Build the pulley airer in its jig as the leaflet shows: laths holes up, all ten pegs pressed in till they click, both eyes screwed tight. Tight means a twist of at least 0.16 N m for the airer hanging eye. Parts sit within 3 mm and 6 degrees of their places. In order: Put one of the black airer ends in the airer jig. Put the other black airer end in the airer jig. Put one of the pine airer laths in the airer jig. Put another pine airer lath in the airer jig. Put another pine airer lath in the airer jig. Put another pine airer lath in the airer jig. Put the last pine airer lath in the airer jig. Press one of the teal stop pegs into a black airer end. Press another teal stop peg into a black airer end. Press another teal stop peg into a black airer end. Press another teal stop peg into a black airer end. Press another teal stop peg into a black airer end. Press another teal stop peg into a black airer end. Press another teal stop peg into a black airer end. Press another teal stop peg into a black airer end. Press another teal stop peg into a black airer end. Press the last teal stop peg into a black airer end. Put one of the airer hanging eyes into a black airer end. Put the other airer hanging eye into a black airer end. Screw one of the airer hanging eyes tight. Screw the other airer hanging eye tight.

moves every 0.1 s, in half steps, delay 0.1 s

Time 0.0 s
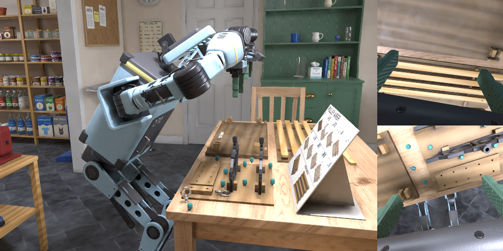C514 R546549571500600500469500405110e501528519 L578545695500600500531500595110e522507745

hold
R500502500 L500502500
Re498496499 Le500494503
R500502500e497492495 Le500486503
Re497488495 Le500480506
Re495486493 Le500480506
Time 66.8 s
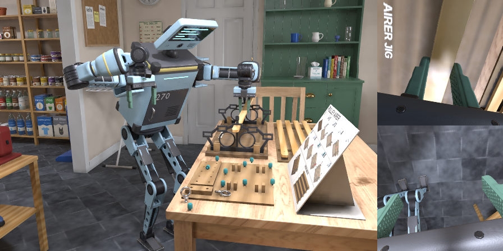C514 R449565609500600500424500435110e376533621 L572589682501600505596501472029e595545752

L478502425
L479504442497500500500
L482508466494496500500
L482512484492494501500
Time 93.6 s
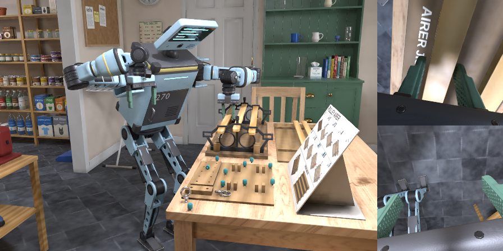C514 R449565609500600500424500435110e376533621 L552598689500600499597500477043e596547753

L500498500
L500484500
L500466500
L500448500
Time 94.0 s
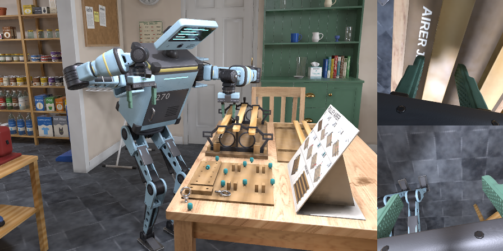C514 R449565609500600500424500435110e376533621 L552595689500600499597500477043e596546753

L500440500
L500450500
L500468500
L500484500
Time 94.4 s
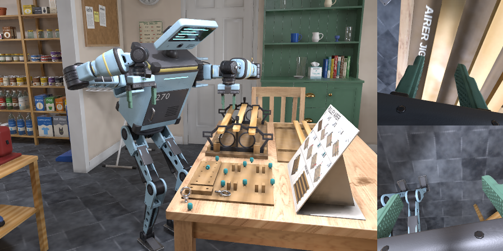C514 R449565609500600500424500435110e376533621 L552583689500600499597500477043e595540752

hold
hold
B501500500
B509504500
B523510500
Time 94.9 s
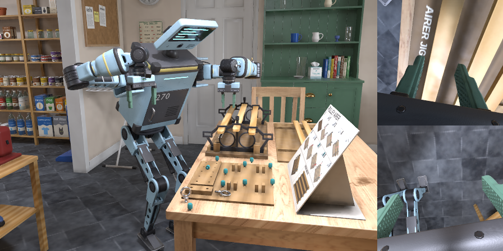C514 R449565609500600500424500435110e378533621 L553582689500600499597499477043e597540752

B535516500
B542519500
B541518500
B532514500
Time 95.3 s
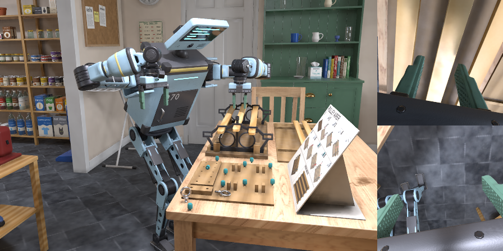C514 R467565601500600500424500435110e394533613 L571583680500600499597500477043e613540744

B517507500
hold
hold
hold
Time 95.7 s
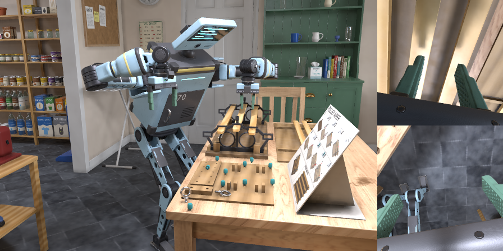C514 R471565599500600500424500435110e399533611 L574583678500600499597500477043e618540742

hold
hold
hold
hold
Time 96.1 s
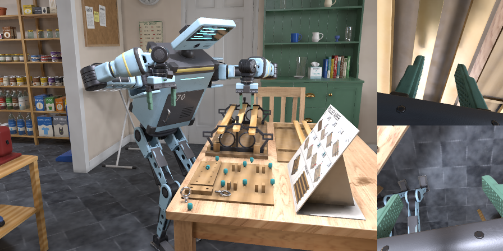C514 R471565599500600500424500435110e398533611 L574583678500600499597500477043e617540742

L503488500500500500503
L508482499
L528494498500500500495
L552512495
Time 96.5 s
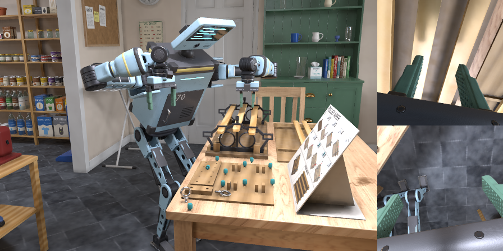C514 R471565599500600500424500435110e398533611 L576581678500600499597500477046e617539742

L575526493
L593532490
L599534490
L599534493
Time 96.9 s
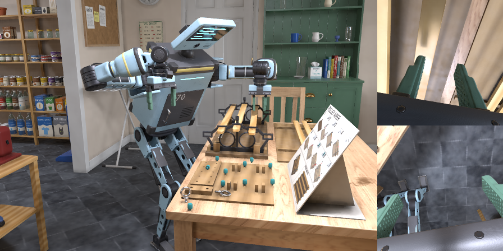C514 R471565599500600500424500435110e398533611 L596587676500600500597500477041e619543749

L600536491e503508515
L599534490
L600534488
L600534488
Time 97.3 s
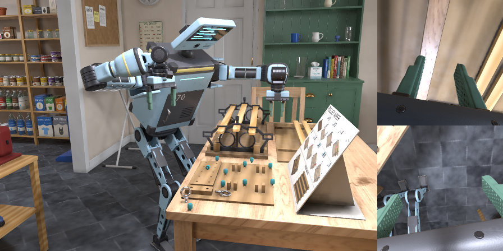C514 R471565599500600500424500435110e398534611 L615594674500600500597500477041e619545752

L600536488
L597536489
L597538489
L597536486
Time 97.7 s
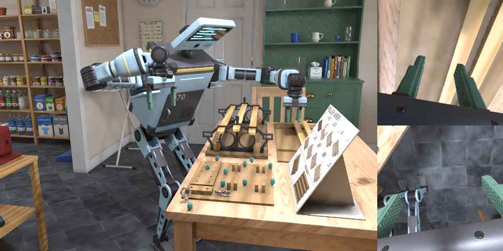C514 R471565599500600500424500435110e398533611 L640603672499600500597501477041e618549746

L588538486
L579540489
L555540492
L528538495500500497500
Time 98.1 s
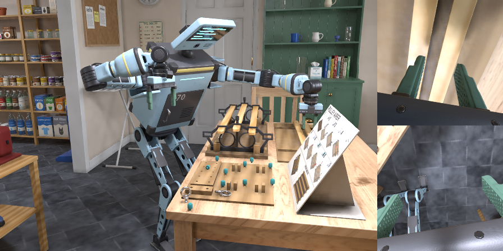C514 R471565599500600500424500435110e398533611 L657612670499600500597501477041e614552734

L511526496
hold
L500500497
L498500499
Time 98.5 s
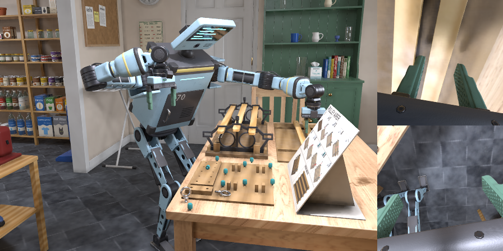C514 R471565599500600500424500435110e398533611 L658615670500600500597500477041e613553732

hold
L500512500
L500526500
L498534499e496510489
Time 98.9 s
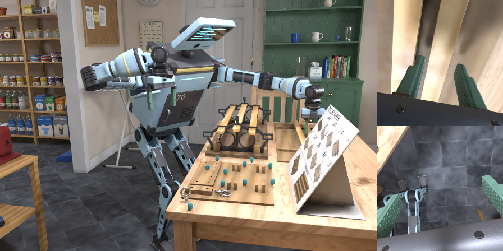C514 R471565599500600500424500435110e398534611 L658618670500600500597500477041e613555732

L497534497
L498522499
L500510500
hold
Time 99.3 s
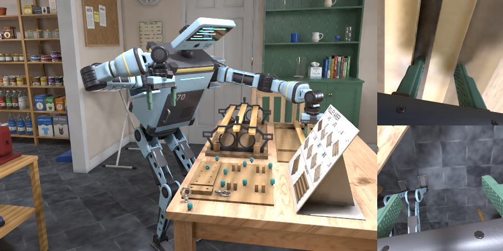C514 R471565599500600500424500435110e398533611 L658623669500600500597500477041e612556731

L500500500500500500460
hold
hold
hold
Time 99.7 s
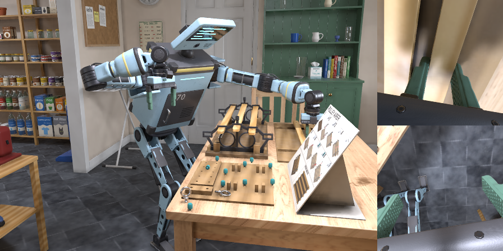C514 R471565599500600500424500435110e398533611 L658623669500600500597500477029e612556731

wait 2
L500480500
L497460503
L488444508
L474440515
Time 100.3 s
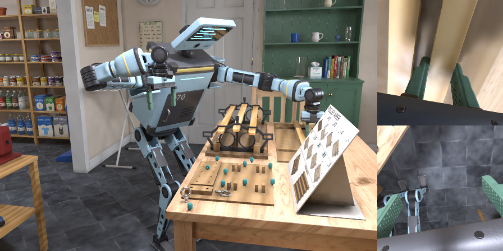C514 R471565599500600500424500435110e398533611 L657617670501600500597499477029e614553734

L459434526502500501500
L442436537e524468573
L430444545503500500500
L423452550
